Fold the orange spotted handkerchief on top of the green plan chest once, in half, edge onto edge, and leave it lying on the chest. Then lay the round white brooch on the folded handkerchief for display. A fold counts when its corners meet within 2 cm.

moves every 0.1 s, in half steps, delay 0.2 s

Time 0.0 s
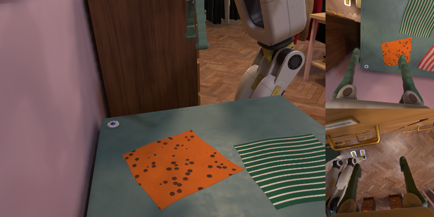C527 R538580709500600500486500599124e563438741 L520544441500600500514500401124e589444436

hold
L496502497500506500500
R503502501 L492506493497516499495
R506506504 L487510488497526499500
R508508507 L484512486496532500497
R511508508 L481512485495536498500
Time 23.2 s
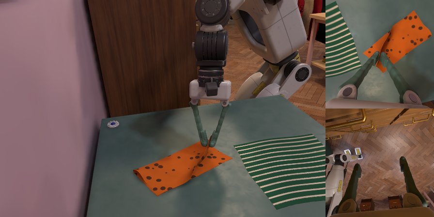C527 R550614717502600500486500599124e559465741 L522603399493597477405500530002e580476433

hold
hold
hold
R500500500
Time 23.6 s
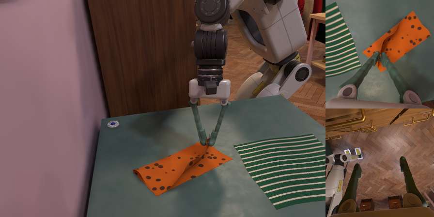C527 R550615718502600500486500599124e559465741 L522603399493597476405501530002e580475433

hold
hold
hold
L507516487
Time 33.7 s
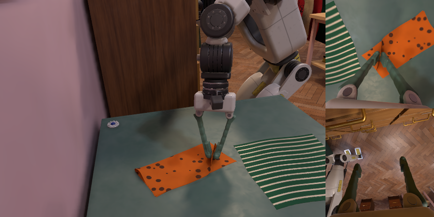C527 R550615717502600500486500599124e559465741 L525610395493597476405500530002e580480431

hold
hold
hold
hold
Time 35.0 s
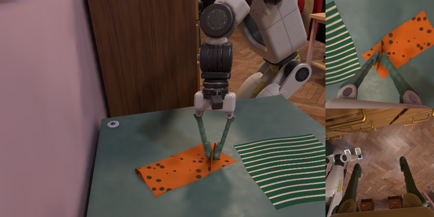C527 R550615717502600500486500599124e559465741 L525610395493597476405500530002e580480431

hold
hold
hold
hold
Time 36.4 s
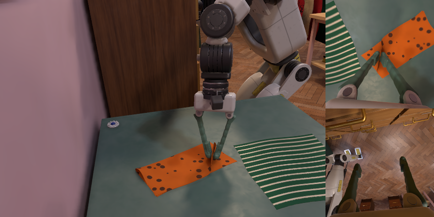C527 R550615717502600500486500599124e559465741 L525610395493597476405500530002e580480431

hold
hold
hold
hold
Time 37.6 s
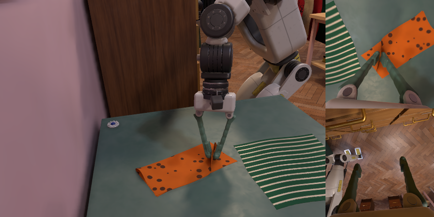C527 R550615717502600500486500599124e559465741 L525610395493597476405500530002e580480431

hold
hold
hold
hold
hold
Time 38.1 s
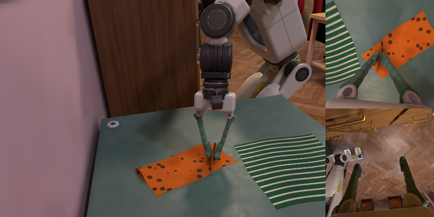C527 R550615717502600500486500599124e559465741 L525610395493597476405500530002e580480431

hold
hold
hold
hold
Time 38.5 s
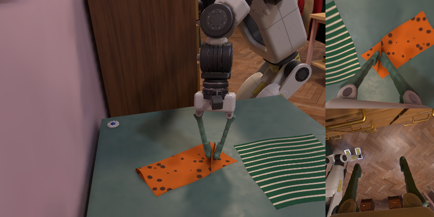C527 R550615717502600500486500599124e559465741 L525610395493597476405500530002e580480431

hold
hold
hold
hold
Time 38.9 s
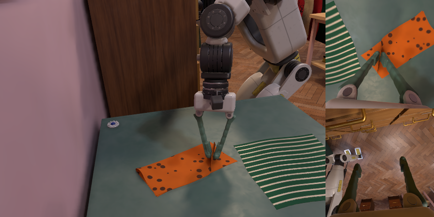C527 R550615717502600500486500599124e559465741 L525610395493597476405500530002e580480431

hold
hold
hold
hold
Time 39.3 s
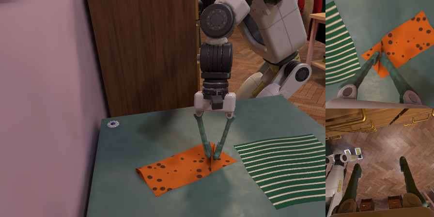C527 R550615717502600500486500599124e559465741 L525610395493597476405500530002e580480431

hold
hold
hold
hold
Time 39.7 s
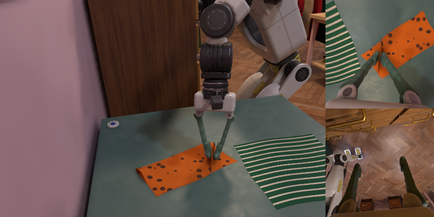C527 R550615717502600500486500599124e559465741 L525610395493597476405500530002e580480431

hold
hold
hold
hold
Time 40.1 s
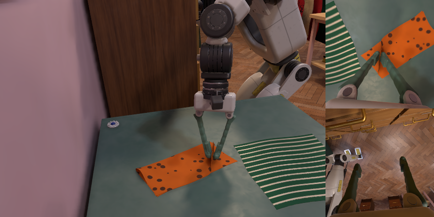C527 R550615717502600500486500599124e559465741 L525610395493597476405500530002e580480431

hold
L504498498500500500518
L508496498500500500532
L513496498
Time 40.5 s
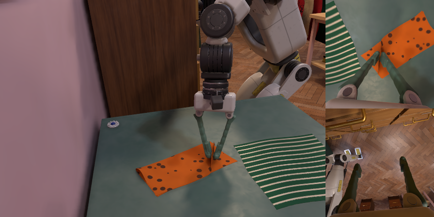C527 R550615717502600500486500599124e559465741 L525610395493597476405500530002e580480431

L516498496
L517500494
L520502495
L526504494
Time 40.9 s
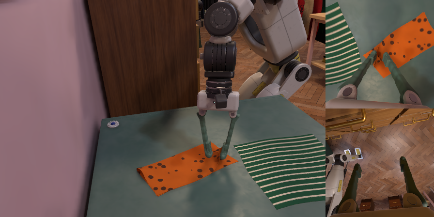C527 R550615717502600500486500599124e559465741 L527609395493597476405500530027e583480431

L531506491
L533506490
L530506489
L525504492
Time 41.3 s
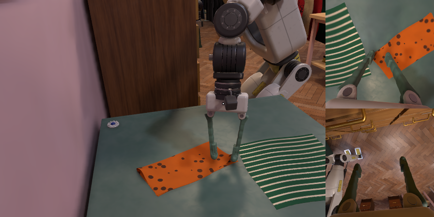C527 R550615717502600500486500599124e559465741 L533610393493597476405500530034e587480430

L520500495
L513500498
hold
L502500499
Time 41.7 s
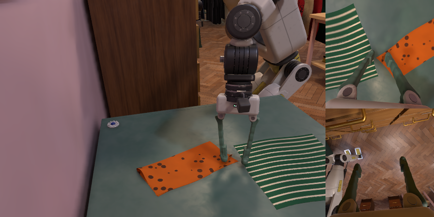C527 R550615717502600500486500599124e559465741 L538610391493597476405500530034e592480429

hold
hold
L500470500500500500503
L496444502500498500508
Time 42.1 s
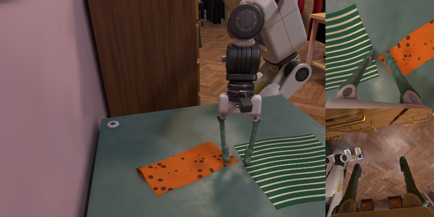C527 R550615717502600500486500599124e559465741 L539611391493597476405500530034e592480429

L481436512503490501500
L467446523506482504500
L450466534509474504500e474486511
L438486540510468506504e456500506
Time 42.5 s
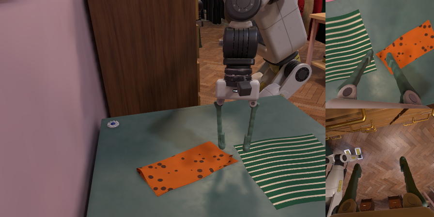C527 R550615717502600500486500599124e559465741 L536599393493597477403499525042e593474432

L435496544510466506500
L435494544510464506503
L435492544510464506500
L433492545511466508500
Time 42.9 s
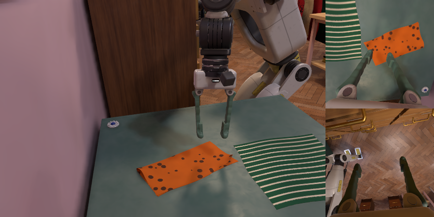C527 R550615717502600501486500599124e559465741 L523596402493598482400493500048e586472433

L433494545511466508500
L435494544511464508505
L435492544511464508500
L435492544511466508500
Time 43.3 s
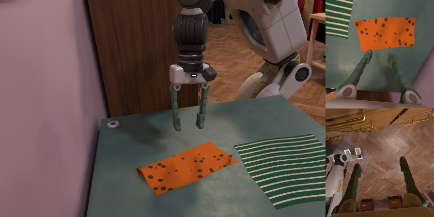C527 R550615717502600501486500599124e559465741 L508594411492599488404489473052e576474435

L436496546511466508500
L433496545511466508500
L433500545511466508500
L434504542511466508503
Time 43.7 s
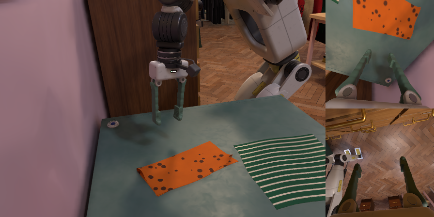C527 R550615717502600501486500599124e559465741 L494593421489599493416487447054e567476437

L434506542511464508500
L435506544511464508500
L433506545511466508500
L433506545511466508500
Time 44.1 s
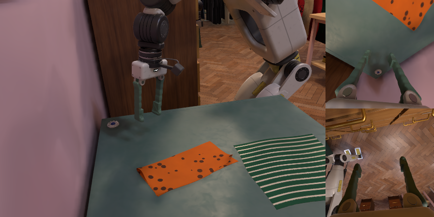C527 R550615717502600501486500599124e559465741 L479594431485599497434488426057e557480441

L432506543511466508500
L434508542511466508500
L435508544511464508500
L435506544508464507500
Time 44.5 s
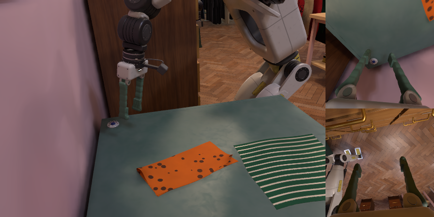C527 R550615717502600501486500599124e559465741 L464595440481598501457492410057e548484445

L438506540508468507500
L443506538508470507500
L454504530508476507500
L468502521505484506500
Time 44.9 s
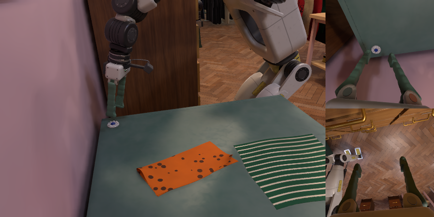C527 R550615717502600501486500599124e559465741 L450597450476597502482497402057e539489450

L483502511504492503500
hold
hold
hold
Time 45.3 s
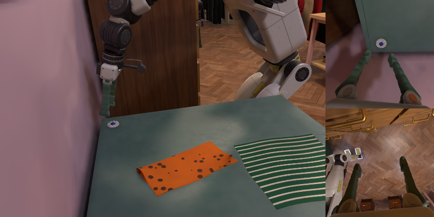C527 R550615717502600500486500599124e559465741 L444597453473596502493500400057e535492453

L503520496
L505540493
L505544493498500501500
L502536495
L502532499
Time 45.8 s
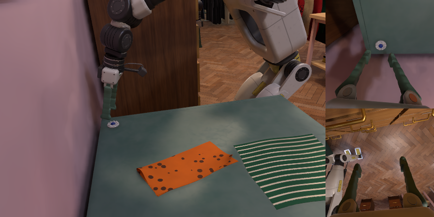C527 R550615717502600500486500599124e559465741 L445602453473596502492500400057e534494453

L502526499
L500524500
L499520498
L500512500
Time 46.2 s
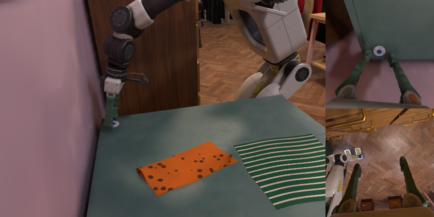C527 R550615717502600500486500599124e559465741 L445609452472596502492500400057e534498452

L500504500
hold
hold
L500504500500498500475
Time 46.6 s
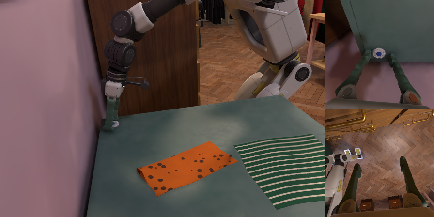C527 R550615717502600500486500599124e559465741 L445611452472596502492500400057e533500453

hold
hold
hold
hold
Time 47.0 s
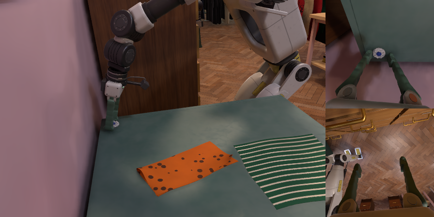C527 R550615717502600500486500599124e559465741 L445611452472596502493500400045e533500452

hold
hold
L502504499500500500490
hold
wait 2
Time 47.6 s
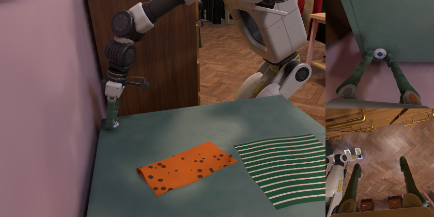C527 R550615717502600500486500599124e559465741 L445611452472596502493500400040e533500452

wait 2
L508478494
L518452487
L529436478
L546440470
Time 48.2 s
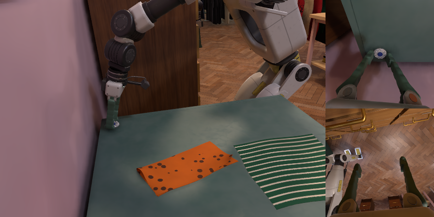C527 R550615717502600500486500599124e559465741 L446610452472596502493500400039e534499452

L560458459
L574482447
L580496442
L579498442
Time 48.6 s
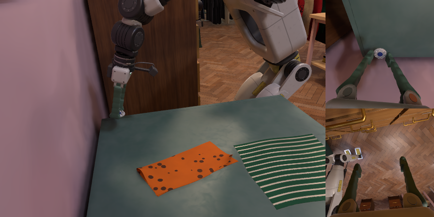C527 R550615718502600500486500599124e559465741 L455598445472596501493499400035e545491444

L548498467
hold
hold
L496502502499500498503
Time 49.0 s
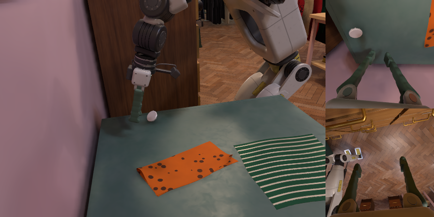C527 R550614717502600500486500599124e559465741 L470597435471596502493500400030e560490435

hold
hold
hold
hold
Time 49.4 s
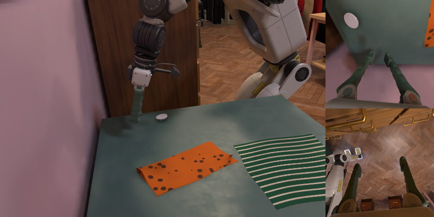C527 R550615717502600500486500599124e559465741 L470597435472596502493500400033e560490435

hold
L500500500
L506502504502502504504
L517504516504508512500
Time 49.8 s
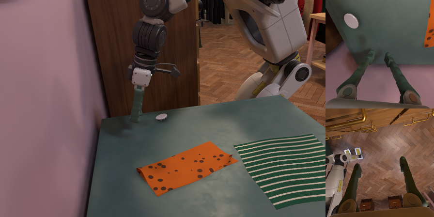C527 R550615717502600500486500599124e559465741 L470597435472596502493500400033e560490435

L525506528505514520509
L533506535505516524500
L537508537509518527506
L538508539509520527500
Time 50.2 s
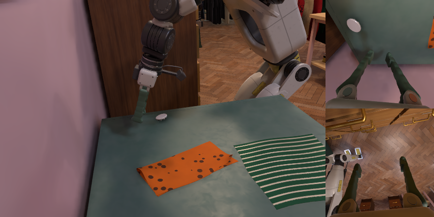C527 R550615717502600500486500599124e559465741 L473598438465593505487501401042e568492431

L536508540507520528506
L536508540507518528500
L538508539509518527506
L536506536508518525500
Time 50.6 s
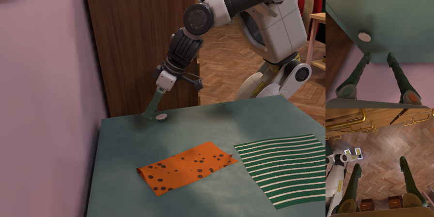C527 R550615717502600500486500599124e559465741 L481599447448584516473502404053e589503423

L530510532507516523503
L520516526506512517500
L509522518505508511500
L497526513
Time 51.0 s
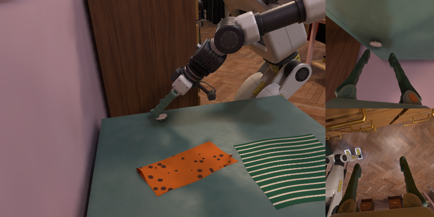C527 R550615717502600500486500599124e559465741 L489601455436572527461500408062e608519422

L492530506
L491530505
L493522504
hold
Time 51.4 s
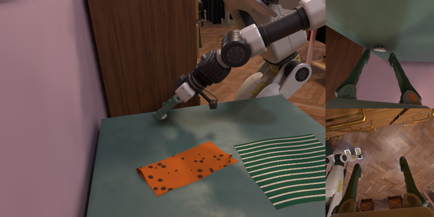C527 R550615717502600500486500599124e559465741 L489607458434568531457500409062e607518422

L500502500
hold
hold
L500500500500500500474
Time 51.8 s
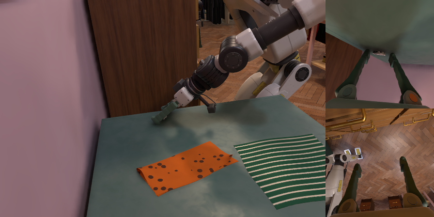C527 R550615717502600500486500599124e559465741 L488610458434568531458500409062e603516421

hold
hold
hold
hold
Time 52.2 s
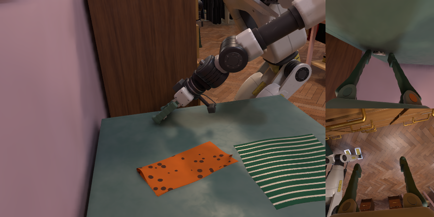C527 R550615717502600500486500599124e559465741 L488610458434568531458500409048e603516421

hold
hold
L500500500500500500494
hold
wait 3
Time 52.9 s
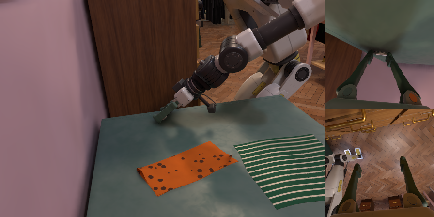C527 R550615717502600500486500599124e559465741 L488610458434568531458500409040e603516421

L500490496490506498500
L500478491483512497500
L500472491478514496500
L500470491475516495500
L501472488475518495500
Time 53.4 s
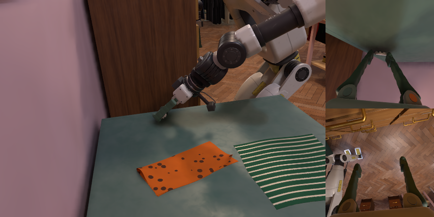C527 R550615717502600500486500599124e559465741 L488607457436571530454495412040e604516421

L500476487474518493500
L500484487472518494500
L500492487470518495500
L499500485470520493500
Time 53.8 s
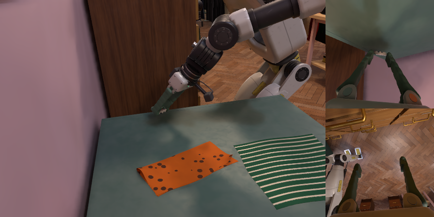C527 R550615717502600500486500599124e559465741 L488601455442578523442481421040e602512422

L499502485470520493500
L499504485470520493500e465468506
L499502485468520494500
L501502484468520494500
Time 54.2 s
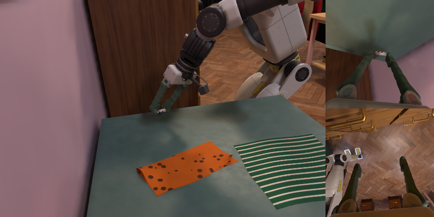C527 R550615717502600501486500599124e559465741 L488601452449585513430467437040e594504422

L501502484470520493500
L501502484470520495500
L499502485470520495500
L499502485468520494500
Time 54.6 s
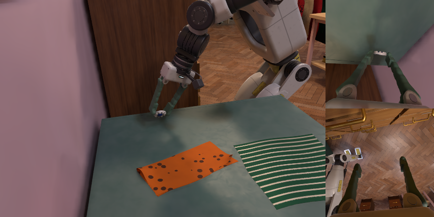C527 R550615717502600501486500599124e559465741 L488601448454589500420458457040e586498425

L500502482468520494500
L498502483468520494500
L499500485470520493500
L501500484470520493500
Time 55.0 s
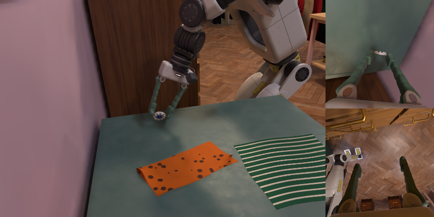C527 R550615717502600501486500599124e559465741 L488602444457589486413455481040e578492428

L500502482469520496500
L498502483469520496500
L499500485470520493500
L499500485470520493500
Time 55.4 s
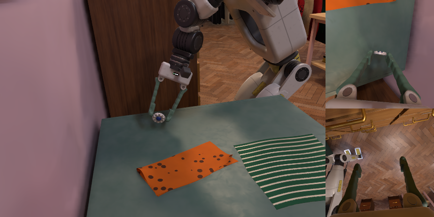C527 R550615717502600501486500599124e559465741 L488602441458586472410457506040e570487432

L499500485469520496500
L498500483469520496500
L496500484470520493500
L497500486470520493500
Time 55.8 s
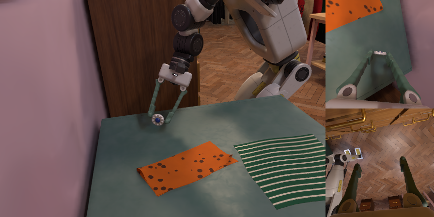C527 R550615717502600501486500599124e559465741 L488602437456580459411466529040e562484436

L499500485469520496500
L499502485470520495500
L500504487473518496500e478514509
L498510487479514497500e489528496
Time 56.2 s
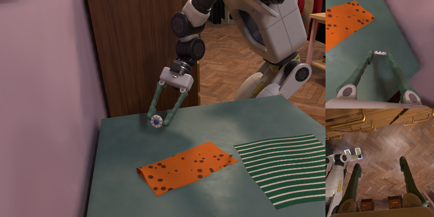C527 R550615717502600501486500599124e559465741 L487602434453571448415479549040e554484441

L499516489483512497500e498536487
L499522489485510496500e493530495
L497524490486510498500e484524504
L498522492487508497500e486524503
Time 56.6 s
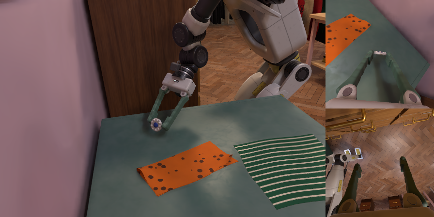C527 R550615717502600500486500599124e559465741 L487604431448564443421492561040e550489441

L499518494490506498500e496526496
hold
L502504499498502501500
hold
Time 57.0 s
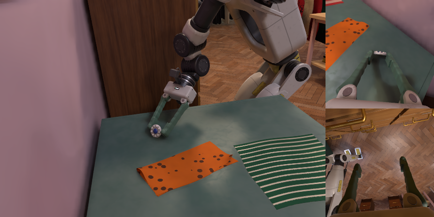C527 R550615717502600500486500599124e559465741 L487609429446559440425499566040e548495441

hold
L500500500500500500518
hold
hold
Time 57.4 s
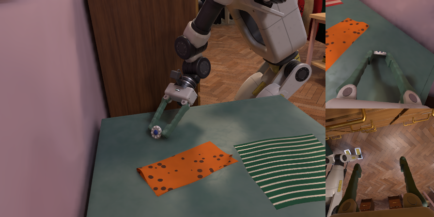C527 R550615717502600500486500599124e559465741 L487609429445558440426500567040e548496441

hold
hold
hold
hold
